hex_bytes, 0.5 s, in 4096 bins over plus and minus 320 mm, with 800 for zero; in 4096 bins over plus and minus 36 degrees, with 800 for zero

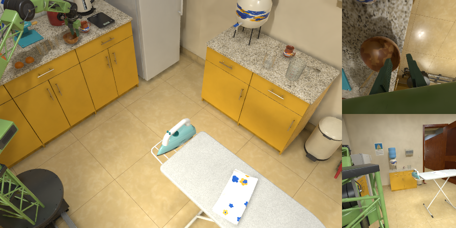R -770 1249 1862, -9 100 3, 93 10 -35, 36. Base. Camera 2231, 0 77 64, 100 0 0

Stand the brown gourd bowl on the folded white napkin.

7FE80385A800800800A71800800800
